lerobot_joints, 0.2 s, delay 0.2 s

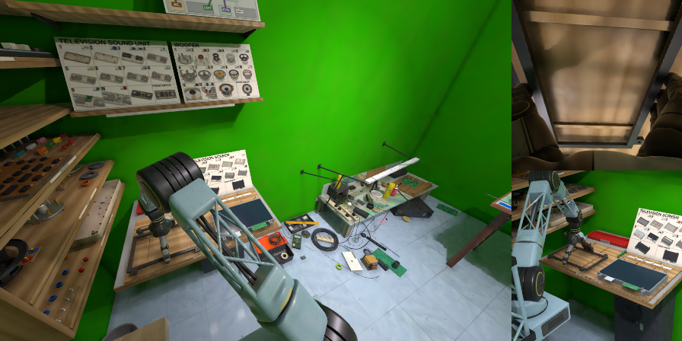R joints -33 50 -6 86 7 44 24, 733 370 24, 1 1 -100, 100 0 1, 152, tips 0 -116 159, 30 113 164, 0 113 164, -30 112 164. Torso joints 505. Base. Camera 22 168 838, 77 -34 -54, -40 -91 0
{"j1.pos": -32.5, "j2.pos": 49.6, "j3.pos": -5.9, "j4.pos": 85.5, "j5.pos": 6.8, "j6.pos": 44.4, "j7.pos": 23.9, "grip.pos": 100, "thumb_x.pos": 0.0, "thumb_y.pos": -116.0, "thumb_z.pos": 159.0, "index_x.pos": 30.3, "index_y.pos": 112.6, "index_z.pos": 163.7, "middle_x.pos": 0.0, "middle_y.pos": 112.6, "middle_z.pos": 163.8, "ring_x.pos": -30.3, "ring_y.pos": 112.3, "ring_z.pos": 163.5, "t1.pos": 504.9, "forward.pos": 0.0, "left.pos": 0.0, "turn_left.pos": 0.0}

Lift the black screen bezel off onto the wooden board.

{"j1.pos": -32.5, "j2.pos": 49.9, "j3.pos": -5.9, "j4.pos": 85.5, "j5.pos": 6.8, "j6.pos": 44.1, "j7.pos": 23.8, "grip.pos": 100, "thumb_x.pos": 0.0, "thumb_y.pos": -113.6, "thumb_z.pos": 160.4, "index_x.pos": 30.3, "index_y.pos": 111.6, "index_z.pos": 164.7, "middle_x.pos": 0.0, "middle_y.pos": 111.7, "middle_z.pos": 164.8, "ring_x.pos": -30.3, "ring_y.pos": 111.5, "ring_z.pos": 164.4, "t1.pos": 505.0, "forward.pos": -0.1, "left.pos": 0.0, "turn_left.pos": 0.0}
